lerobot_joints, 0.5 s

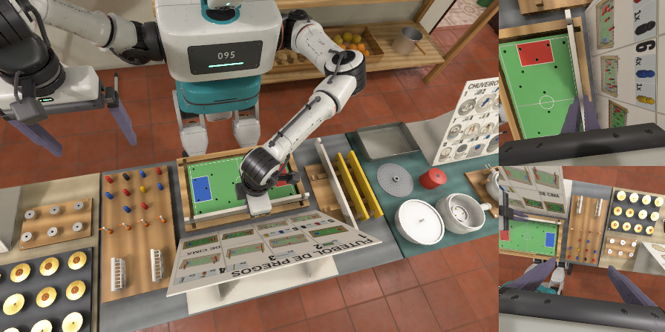R joints -21 137 46 85 -46 106 -151, 404 -314 292, 0 0 -100, 0 -100 0, 128. L joints 110 3 -112 68 117 -79 148, 517 -3 33, 0 0 -100, 100 0 0, 9. Torso joints 255. Base. Camera 732 -116 747, -43 18 -89, 23 97 8
{"right_j1.pos": -20.9, "right_j2.pos": 137.3, "right_j3.pos": 46.3, "right_j4.pos": 84.9, "right_j5.pos": -46.2, "right_j6.pos": 105.6, "right_j7.pos": -150.7, "right_grip.pos": 100, "left_j1.pos": 109.9, "left_j2.pos": 3.1, "left_j3.pos": -112.3, "left_j4.pos": 67.7, "left_j5.pos": 116.7, "left_j6.pos": -79.2, "left_j7.pos": 148.3, "left_grip.pos": 7, "t1.pos": 255.2, "forward.pos": 0.0, "left.pos": 0.0, "turn_left.pos": 0.0}

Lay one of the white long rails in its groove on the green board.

{"right_j1.pos": -20.9, "right_j2.pos": 137.3, "right_j3.pos": 46.3, "right_j4.pos": 85.0, "right_j5.pos": -46.2, "right_j6.pos": 105.6, "right_j7.pos": -150.7, "right_grip.pos": 100, "left_j1.pos": 109.3, "left_j2.pos": 2.8, "left_j3.pos": -112.6, "left_j4.pos": 67.4, "left_j5.pos": 116.4, "left_j6.pos": -79.1, "left_j7.pos": 148.3, "left_grip.pos": 0, "t1.pos": 255.2, "forward.pos": 0.0, "left.pos": 0.0, "turn_left.pos": 0.0}
